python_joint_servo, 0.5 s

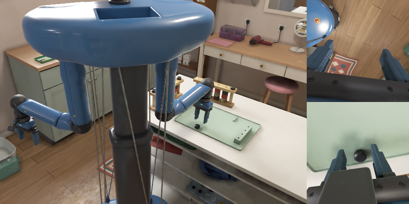R joints 65 -8 114 0 -110 -7, 201 -475 850, -4 7 -100, -85 -53 0, 52. L joints 62 -9 118 0 -109 -102, 220 472 864, 0 0 -100, 64 77 0, 94. Torso joints 721. Base. Camera -1007 152 1768, 82 -23 -52, -26 -97 2
right.servo_j([1.129, -0.136, 1.986, -0.008, -1.926, -0.125])
right.gripper.move(0.052)
left.servo_j([1.074, -0.160, 2.055, 0.003, -1.896, -1.773])
left.gripper.move(0.094)
torso.move(0.721)
base.move(0.000, 0.000, 0.000)

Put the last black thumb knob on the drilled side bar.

right.servo_j([1.129, -0.156, 1.982, -0.010, -1.916, -0.126])
right.gripper.move(0.044)
